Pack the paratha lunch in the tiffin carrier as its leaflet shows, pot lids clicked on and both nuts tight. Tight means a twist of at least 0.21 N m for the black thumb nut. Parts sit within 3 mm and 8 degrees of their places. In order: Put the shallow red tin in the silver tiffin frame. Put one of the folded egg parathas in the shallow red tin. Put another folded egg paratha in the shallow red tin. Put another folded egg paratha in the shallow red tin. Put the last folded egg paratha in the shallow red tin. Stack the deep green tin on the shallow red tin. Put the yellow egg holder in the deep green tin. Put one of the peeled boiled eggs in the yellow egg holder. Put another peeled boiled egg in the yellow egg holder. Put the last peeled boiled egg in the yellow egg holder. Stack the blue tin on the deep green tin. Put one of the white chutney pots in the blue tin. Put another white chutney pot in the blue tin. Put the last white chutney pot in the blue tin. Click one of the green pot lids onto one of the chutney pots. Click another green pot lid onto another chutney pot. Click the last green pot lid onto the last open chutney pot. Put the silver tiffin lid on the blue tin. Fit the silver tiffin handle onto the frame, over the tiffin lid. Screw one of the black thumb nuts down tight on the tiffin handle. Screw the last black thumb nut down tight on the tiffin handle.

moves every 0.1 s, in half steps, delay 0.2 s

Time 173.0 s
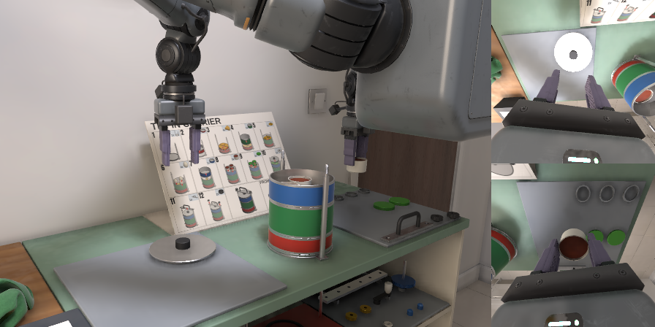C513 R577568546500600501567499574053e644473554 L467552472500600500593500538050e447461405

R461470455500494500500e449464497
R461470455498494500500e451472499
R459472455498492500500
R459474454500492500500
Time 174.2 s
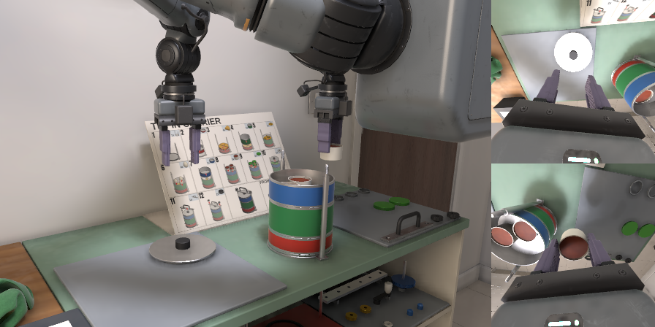C513 R552554512500600500556499583053e607455549 L467552472500600500593500538050e447462405

R475496437500496500500
R475498437
R475500437498498500500
R479500440498498500500e447494471
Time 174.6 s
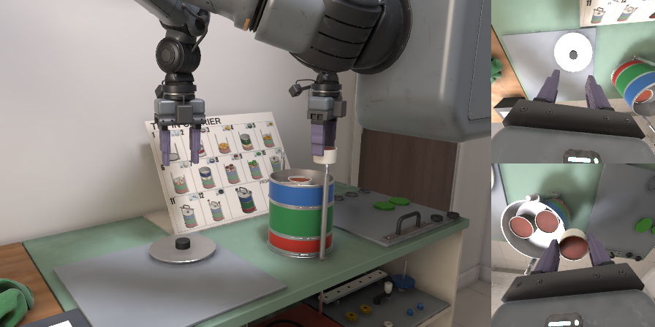C513 R546553498501600501554499584053e594455544 L467552472500600500593500538050e447462405

R482502444e451494469
R483512452
R486524462
R493532479
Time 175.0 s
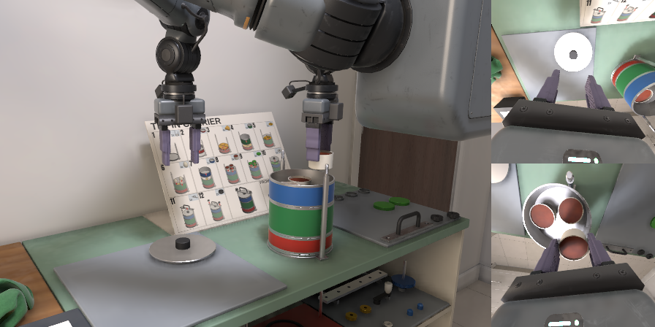C513 R541554485501600500553499585053e582455537 L467553472500600500593500538050e447462405

R499538492
R500536498
R500532500
R500528502
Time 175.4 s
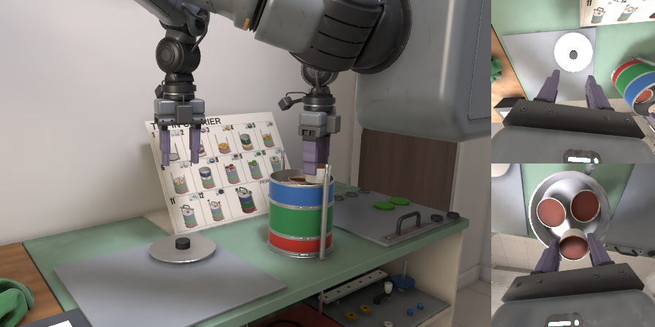C513 R540561481501600500553500585053e577460536 L467552472500600500593500538050e447462405

R500524500
R500518498
R500512498
R500506500
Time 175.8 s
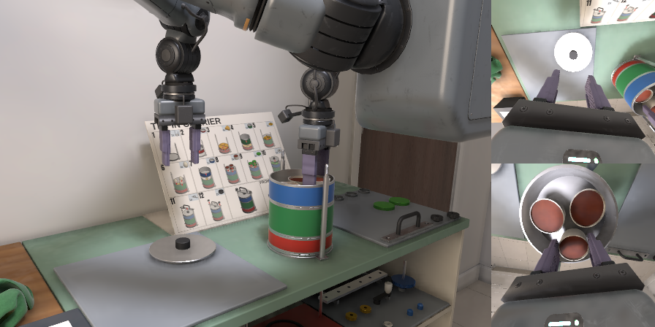C513 R540567481500600500553500585053e575464536 L467552472500600500593500538050e447462405

hold
hold
R498502500
R498506500
